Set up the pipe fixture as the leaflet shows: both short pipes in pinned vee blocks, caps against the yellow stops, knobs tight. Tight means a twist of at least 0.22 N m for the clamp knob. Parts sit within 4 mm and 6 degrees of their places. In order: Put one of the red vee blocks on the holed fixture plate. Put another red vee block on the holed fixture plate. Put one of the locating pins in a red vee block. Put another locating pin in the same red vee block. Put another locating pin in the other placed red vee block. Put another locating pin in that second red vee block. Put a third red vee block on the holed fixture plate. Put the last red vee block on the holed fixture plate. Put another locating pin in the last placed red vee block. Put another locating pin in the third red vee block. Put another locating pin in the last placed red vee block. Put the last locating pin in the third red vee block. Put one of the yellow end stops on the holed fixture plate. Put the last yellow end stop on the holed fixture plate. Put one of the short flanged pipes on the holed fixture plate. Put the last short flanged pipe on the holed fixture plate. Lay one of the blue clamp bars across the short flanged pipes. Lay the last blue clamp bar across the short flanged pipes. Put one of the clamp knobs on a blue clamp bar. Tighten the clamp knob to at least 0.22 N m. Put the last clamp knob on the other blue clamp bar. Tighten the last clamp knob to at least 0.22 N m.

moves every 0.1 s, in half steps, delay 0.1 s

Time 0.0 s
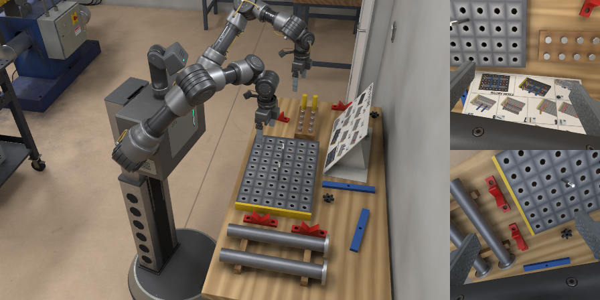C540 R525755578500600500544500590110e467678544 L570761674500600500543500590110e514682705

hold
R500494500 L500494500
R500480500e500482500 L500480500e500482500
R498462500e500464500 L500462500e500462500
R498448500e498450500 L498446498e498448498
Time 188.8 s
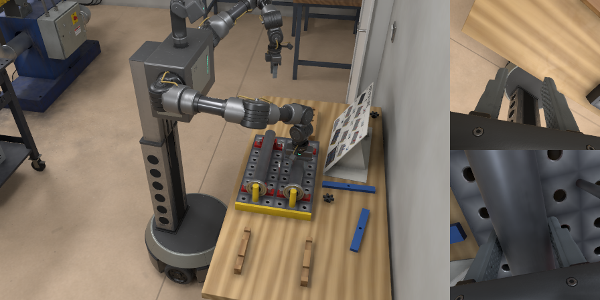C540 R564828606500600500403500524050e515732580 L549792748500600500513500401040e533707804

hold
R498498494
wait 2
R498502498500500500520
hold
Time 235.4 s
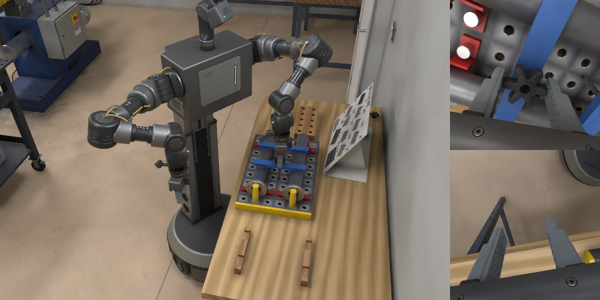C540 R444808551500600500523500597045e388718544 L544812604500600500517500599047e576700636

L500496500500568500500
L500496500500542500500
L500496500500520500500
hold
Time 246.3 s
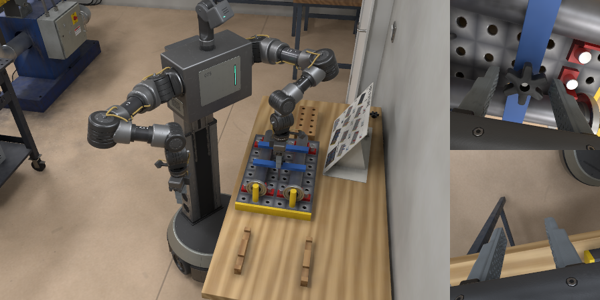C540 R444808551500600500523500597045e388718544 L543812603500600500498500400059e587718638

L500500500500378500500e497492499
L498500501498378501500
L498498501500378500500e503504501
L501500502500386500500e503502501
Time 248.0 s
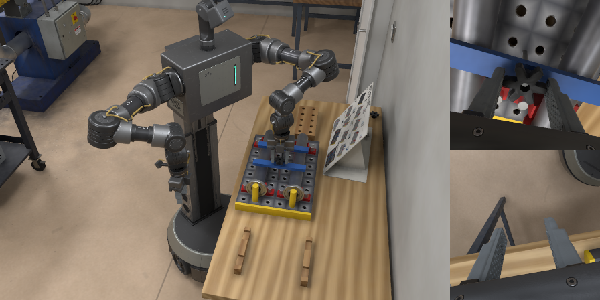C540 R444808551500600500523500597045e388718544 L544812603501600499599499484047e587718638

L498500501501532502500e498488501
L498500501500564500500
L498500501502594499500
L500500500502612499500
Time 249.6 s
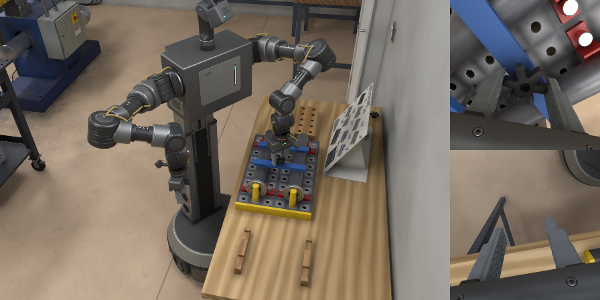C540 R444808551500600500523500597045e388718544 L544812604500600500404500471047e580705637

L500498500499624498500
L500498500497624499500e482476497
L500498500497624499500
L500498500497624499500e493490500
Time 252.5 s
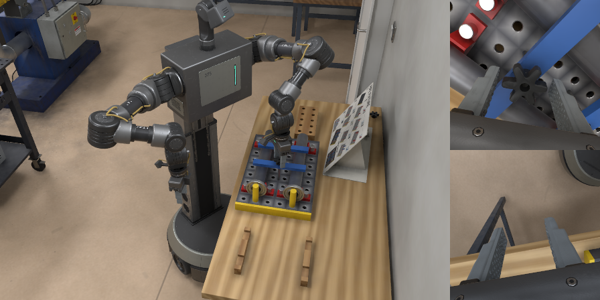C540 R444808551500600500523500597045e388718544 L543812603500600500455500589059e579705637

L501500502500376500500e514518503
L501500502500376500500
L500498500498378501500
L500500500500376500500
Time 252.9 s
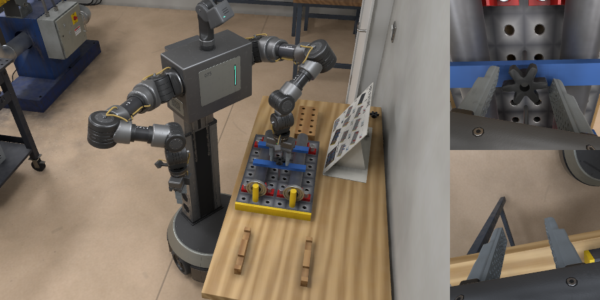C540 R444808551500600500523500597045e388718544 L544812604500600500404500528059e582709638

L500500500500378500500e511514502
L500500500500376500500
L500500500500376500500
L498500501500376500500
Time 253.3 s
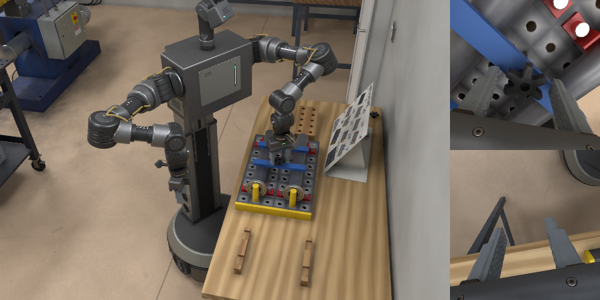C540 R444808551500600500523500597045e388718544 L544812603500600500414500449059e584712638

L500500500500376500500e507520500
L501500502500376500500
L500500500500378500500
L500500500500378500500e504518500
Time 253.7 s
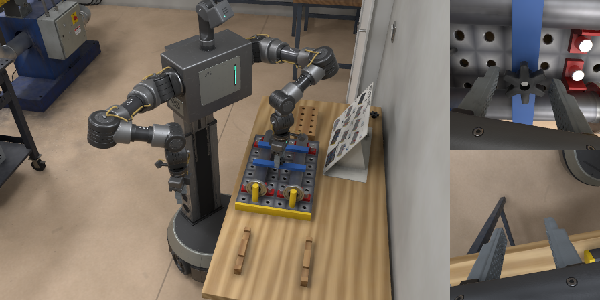C540 R444808551500600500523500597045e388718544 L544812603500600500478500402059e586716638

L500500500500378500500
L500500500500378500500e503504501
L501500502500376500500e497494499
L500500500500382500500
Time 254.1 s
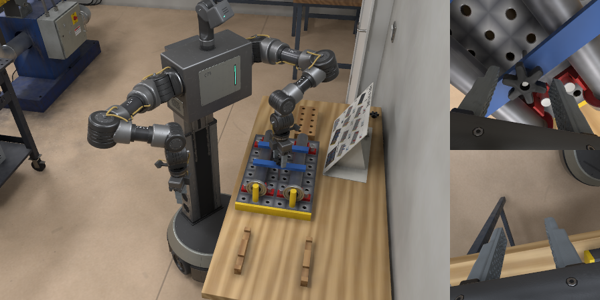C540 R444808551500600500523500597045e388718544 L544812603500600500556499417059e586718638

L498500501500392500500e503504501
L498500501498410501500
L500500500498432501500
L501500502500458500500
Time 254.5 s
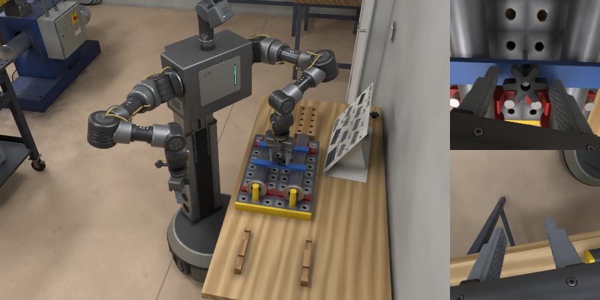C540 R444808551500600500523500597045e388718544 L543812603501600499596499471059e587719638

L503500501500480500500
hold
hold
L498500501500500500460
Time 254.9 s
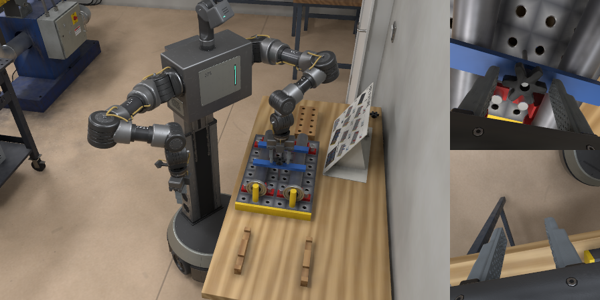C540 R444808551500600500523500597045e388718544 L544812603501600499599499484059e587720638

L500500500500500500460
L500500500500500500460
L500500500500500500460
L500500500501500502490
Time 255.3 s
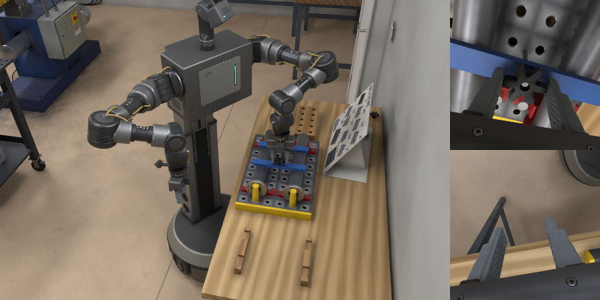C540 R444808551500600500523500597045e388718544 L544812603501600499599499484047e587720638

L500500500501500502490
L500500500500516500490
L500500500500546500500
L500500500500580500500e494484499
L500500500500602500500
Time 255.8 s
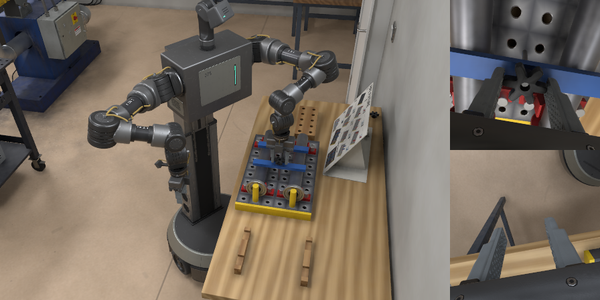C540 R444808551500600500523500597045e388718544 L544812603500600499591499458047e587719638

L500498500500614500500
L500498500502620499500
L500498500502622499500e489476498
L500498500502622499500
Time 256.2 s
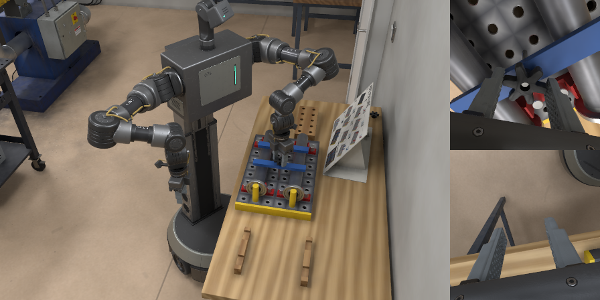C540 R444808551500600500523500597045e388718544 L544812603500600499535499406047e586715638

L500498500501620497500
L500498500501620497500e488478496
L500498500499620498500
L500498500499622498500
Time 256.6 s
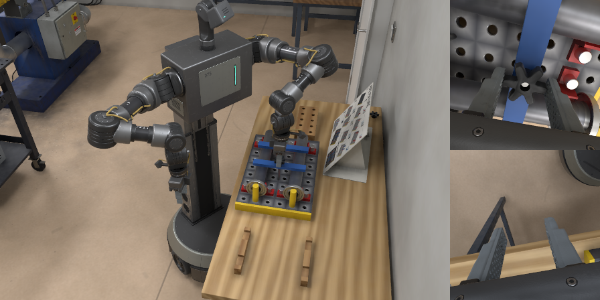C540 R444808551500600500523500597045e388718544 L544812604500600500458500409047e584712638

L500498500499622498500e486478497
L500498500499620498500
L500498500499620498500
L500498500499622498500e483476496
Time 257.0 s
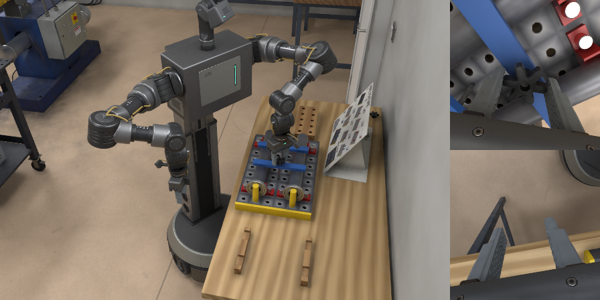C540 R444808551500600500523500597045e388718544 L544812604500600500410500457047e582709637

L500498500499622498500
L500498500499622498500
L500498500499622498500e485476498
L500498500497620499500
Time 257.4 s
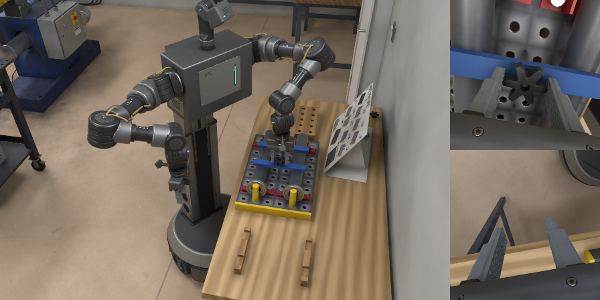C540 R444808551500600500523500597045e388718544 L544812604500600500411500545047e579704637

L500498500497620499500
L500498500497622499500e482478497
L500498500497620499500e493490500
L500498500497622499500
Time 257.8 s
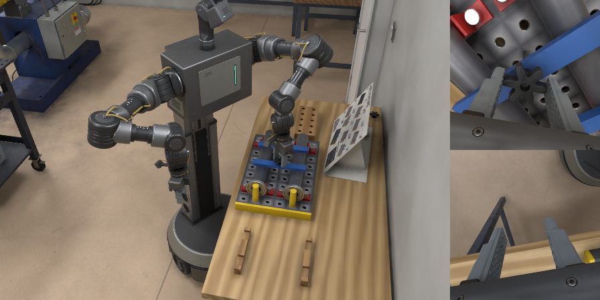C540 R444808551500600500523500597045e388718544 L544812604500600500461500592047e577701636

L500498500497616499500
L500498500497610499500
L500496500497592499500
L498496501497570499500
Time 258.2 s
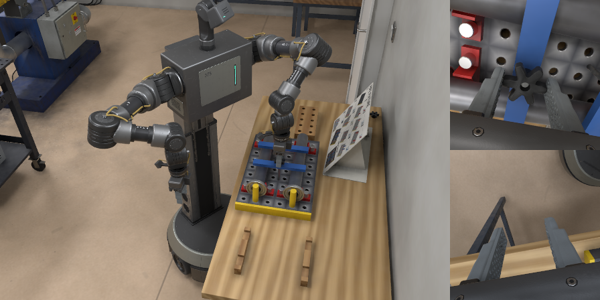C540 R444808551500600500523500597045e388718544 L544812604500600500539500592047e575699636

L498496501498544501500
L498496501498524501500
hold
hold
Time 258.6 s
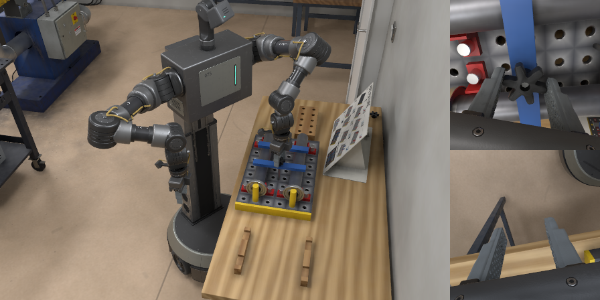C540 R444808551500600500523500597045e388718544 L544812604500600500555500584047e574698636

hold
hold
L500496500500504500517
hold
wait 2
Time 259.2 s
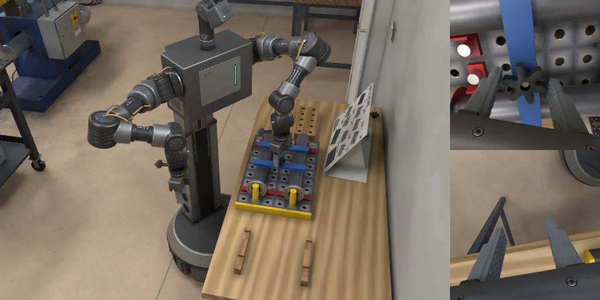C540 R444808551500600500523500597045e388718544 L544812603500600500556500583064e574698636

L498502501500496500500
L501502502500470500500
L501502502500438500500
L500500500500408500500
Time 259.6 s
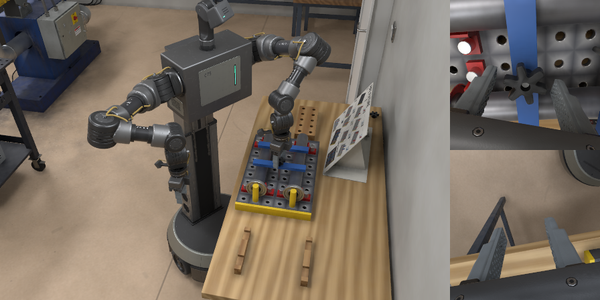C540 R444808551500600500523500597045e388718544 L544812604500600500540500592064e575699636

L500500500498392501500
L500500500498384501500
L501500502500382500500e517516504
L500500500500380500500
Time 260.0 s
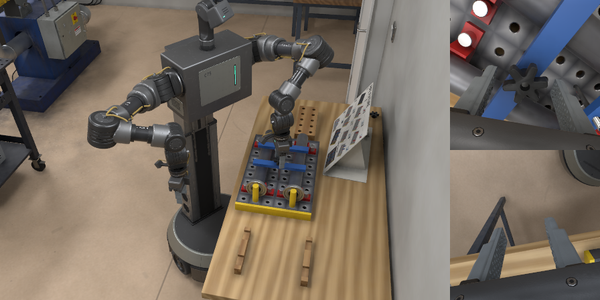C540 R444808551500600500523500597045e388718544 L544812603500600499468501595064e578703637

L500500500500380500500
L500500500500380500500
L500500500500380500500e511516502
L501500502500380500500
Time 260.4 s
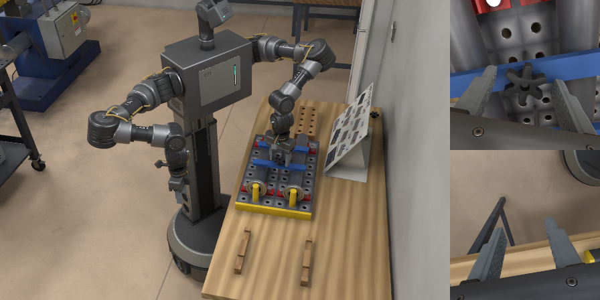C540 R444808551500600500523500597045e388718544 L544812603500600500414500552064e581706637

L500498500498380501500
L500498500500380500500
L498500501500380500500e510516501
L498500501500382500500
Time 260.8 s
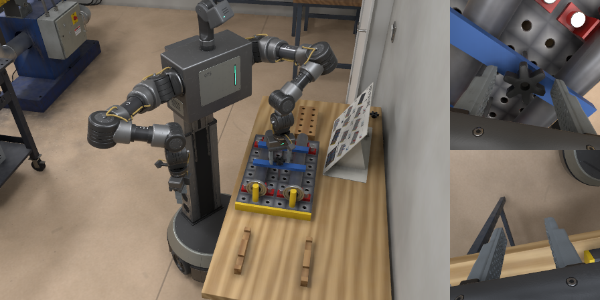C540 R444808551500600500523500597045e388718544 L544812603500600500403500475064e583710638

L500502500500382500500
L500500500500390500500
L500500500500402500500e506512501
L501500502500422500500
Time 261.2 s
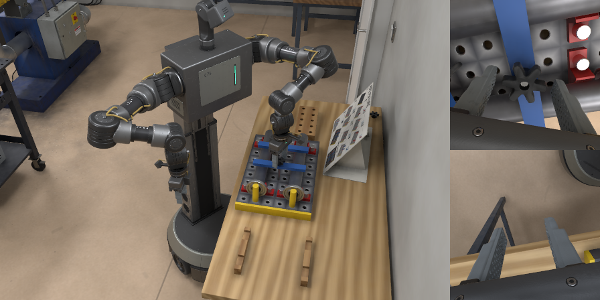C540 R444808551500600500523500597045e388718544 L543812603500600500453500412064e585714638

L501496502500446500504
L504472507500466500500
L511450517498478501500
L532452546499476503500
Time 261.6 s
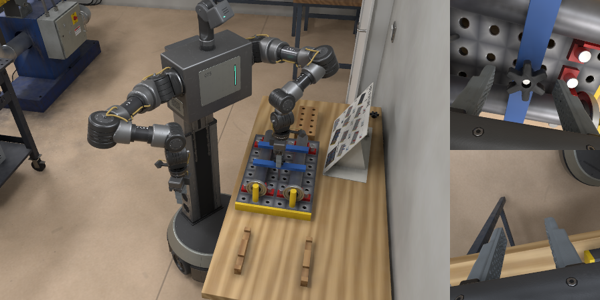C540 R444808551500600500523500597045e388718544 L544808604500600499480499402068e587712640

L555470579500468504500
L569486598502460503500e578490590
L573496601500458504500e576494598
L571502602500456504500
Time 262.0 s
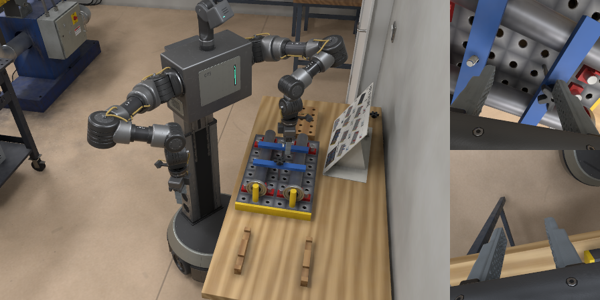C540 R444808551500600500523500597045e388718544 L556804621498600499504499400068e600709656

L569504601500458504500
L569508601502458503500
L567512599501458502500
L567518599499456503500
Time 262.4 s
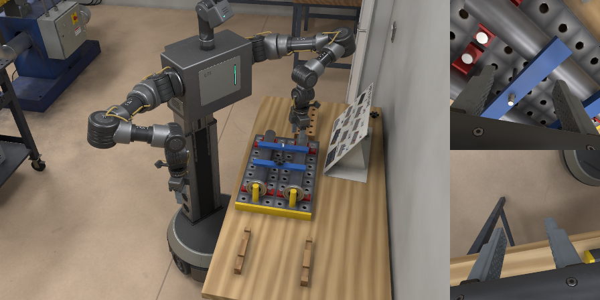C540 R444808551500600500523500597045e388718544 L569805640496600498532499405068e613712679

L566524600499456503500e539524636
L566528600499458503500
L564530597499458503500
L562534598498458504500
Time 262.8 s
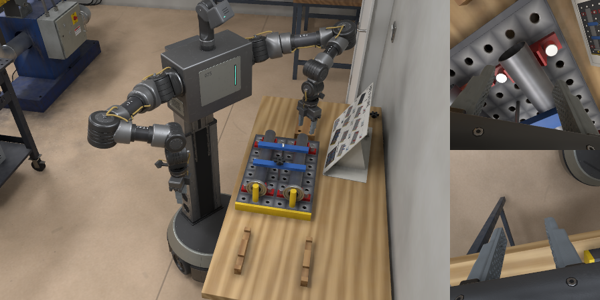C540 R444808551500600500523500597045e388718544 L580809657495600496555499416068e619716699

L560536599498458504500
L561536601498458501500
L560532602498456501500
L557528601498456501500
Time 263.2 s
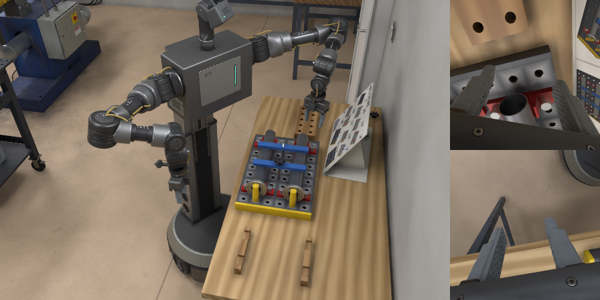C540 R444808551500600500523500597045e388718544 L593817678494600492579500438068e616728737

L555524602498458501500
L556520604498458501500
L557518606497456502500
L557516608496456500500e418532613
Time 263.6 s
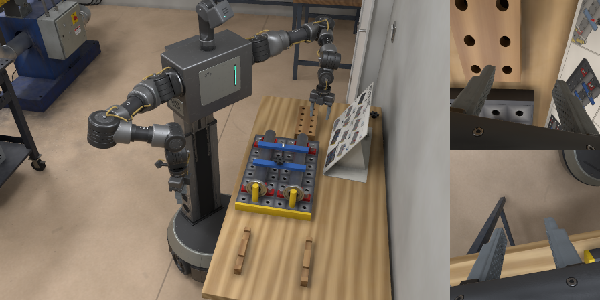C540 R444808551500600500523500597045e388718544 L604821698495599489593500463068e604737764

L557514608497456499500e422512594
L563512604497456499500e434492572
L574512595497458499500
L589516581497458499500
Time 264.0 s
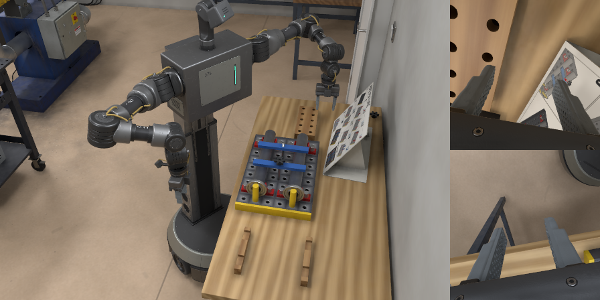C540 R444808551500600500523500597045e388718544 L614823716498599486599500488068e592739777

L599520570497458499500
L609522552497456499500
L614522534497456499500
L621522516498456497500
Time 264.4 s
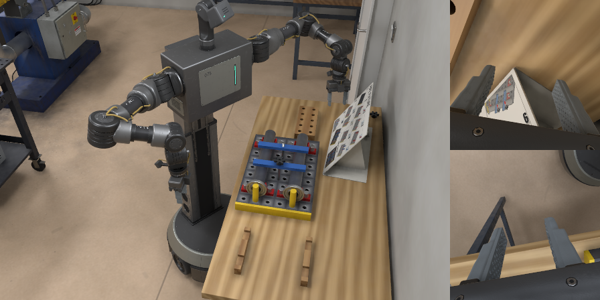C540 R444808551500600500523500597045e388718544 L636828730502599483598501520068e591737778

L623522500498458497500
L624522490498458497500
L625522485496456498500
L621524482498456497500
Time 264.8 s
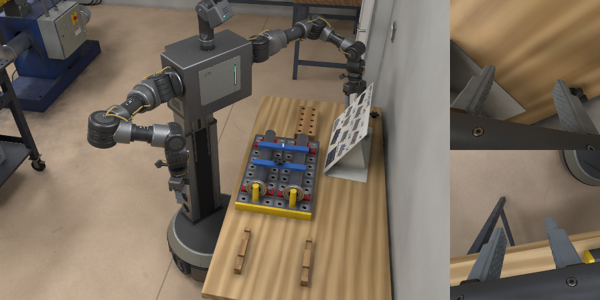C540 R444808551500600500523500597045e388718544 L659832730508598483589501546068e603737765

L617524483498460497500
L598520483499466498500
L576516485499474498500
L543510489499484498500
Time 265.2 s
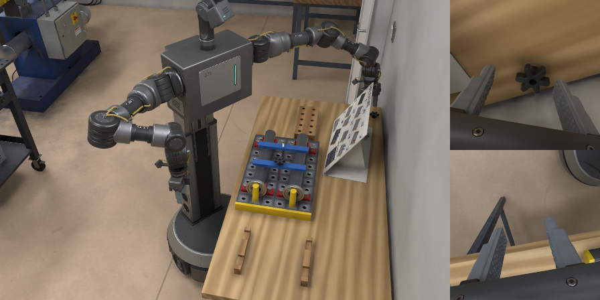C540 R444808551500600500523500597045e388718544 L677835728512598484577501564068e611739751

L519504493
hold
hold
hold
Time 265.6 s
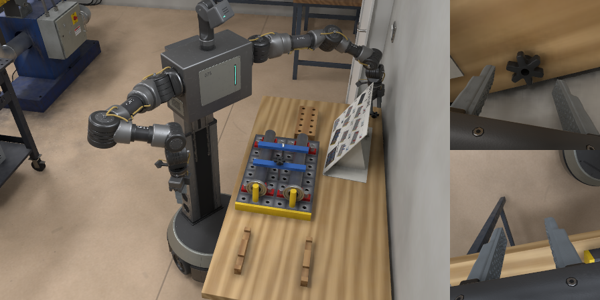C540 R444808551500600500523500597045e388718544 L681836727514598484573501568068e614741744

hold
hold
L502500499
hold
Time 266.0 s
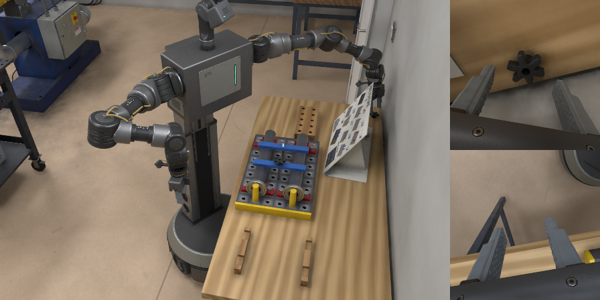C540 R444808551500600500523500597045e388718544 L681836727514598484573501568068e614741744

hold
hold
L499522498
L501542497
L501550497
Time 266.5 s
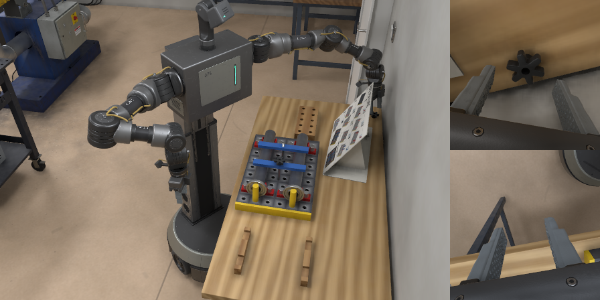C540 R444808551500600500523500597045e388718544 L681839727514598484573500568068e614743743

L502540499e505514482
L500522500e504506491
hold
hold
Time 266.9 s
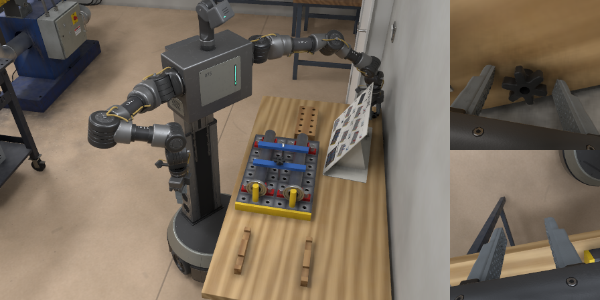C540 R444808551500600500523500597045e388718544 L681846726514598484574501568068e615745740

L498500501502500499460
L500500500502500499460
L500500500500500500460
L501500502500500500460
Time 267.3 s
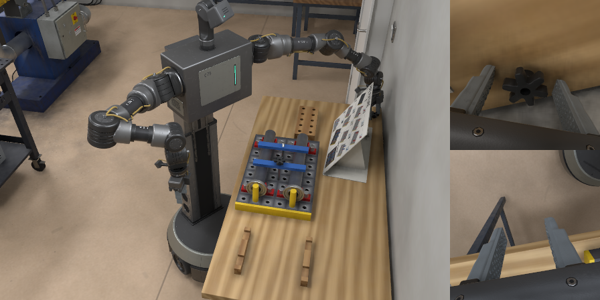C540 R444808551500600500523500597045e388718544 L681845726514598485574500568066e615745740

L500500500500500500460
L500500500500500500490
L500496500500500500490
L500482500500500500490
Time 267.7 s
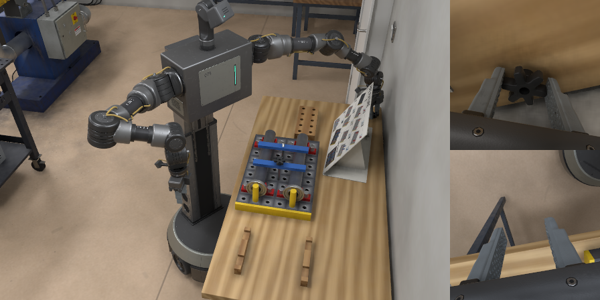C540 R444808551500600500523500597045e388718544 L681845726514598485574500568047e615745740

L500464500
L500456500
L497458499
L498474501
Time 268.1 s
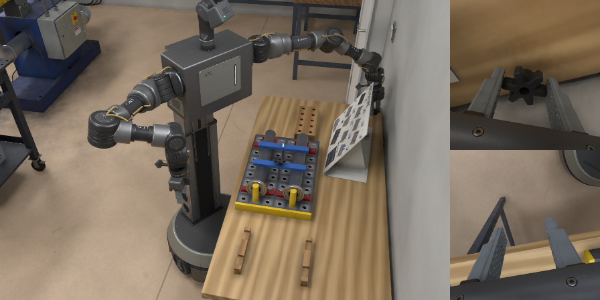C540 R444808551500600500523500597045e388718544 L681838727514598485573500568047e614741743

hold
hold
hold
hold
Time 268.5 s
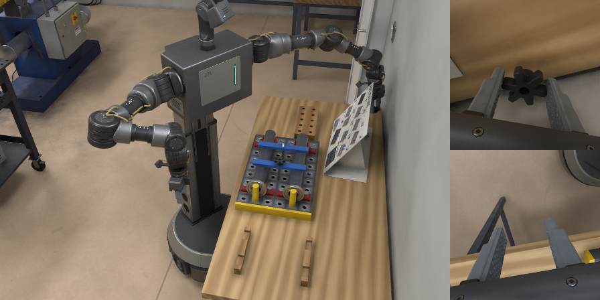C540 R444808551500600500523500597045e388718544 L681837727514598485573500568047e614741744

hold
hold
L500498500
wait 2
L472484504500506500500
L443470507500512500500
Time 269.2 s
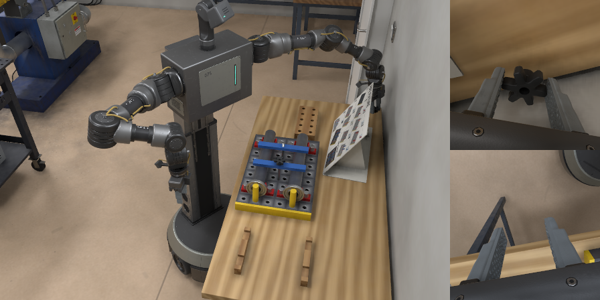C540 R444808551500600500523500597045e388718544 L681837727514598485574500568047e614740745

L413454512500518500500
L397448513498522501500
L387446512498524501500
L387448508498524501500
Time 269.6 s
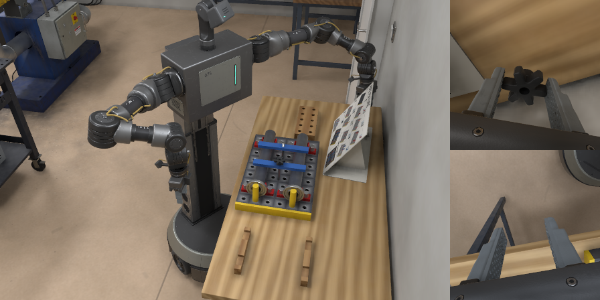C540 R444808551500600500523500597045e388718544 L664828729513598483581500558047e602737766

L386448496501524502500e427516579
L385452483501524502500e438512563
L389456463501524502500e460490542
L393462447499524503500e479474523
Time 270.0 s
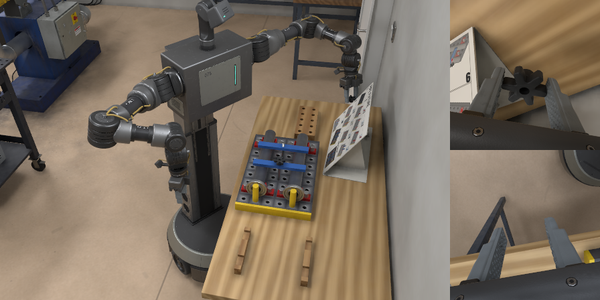C540 R444808551500600500523500597045e388718544 L643819727511598481589499545047e590738779

L400470428499524503500e496472505
L411476415499524503500
L419484405499524503500
L426488398499524503500
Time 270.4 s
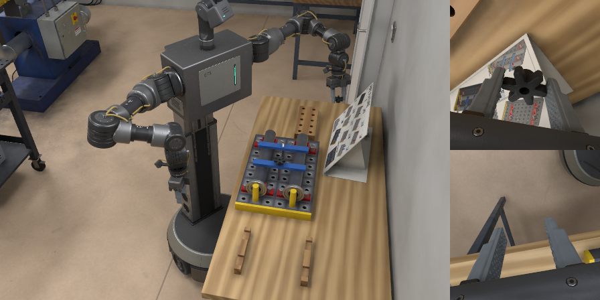C540 R444808551500600500523500597045e388718544 L625813714507598480595499531047e592735778

L429490391499524503500
L433490391498524501500
L432488389498524501500
L433488391500524500500
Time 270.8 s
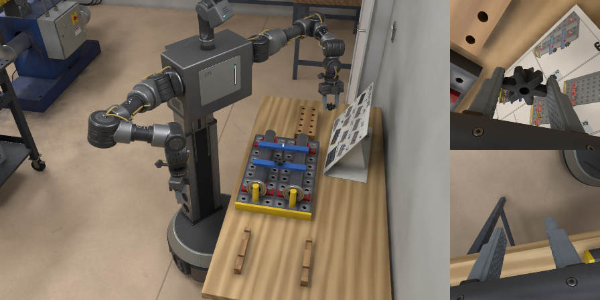C540 R444808551500600500523500597045e388718544 L612811693504598479599500515047e603734764

L434488392501524502500
L434488392501524502500e561496376
L436486391500524500500e553488367
Re498502501 L436486391498524501500e544472361
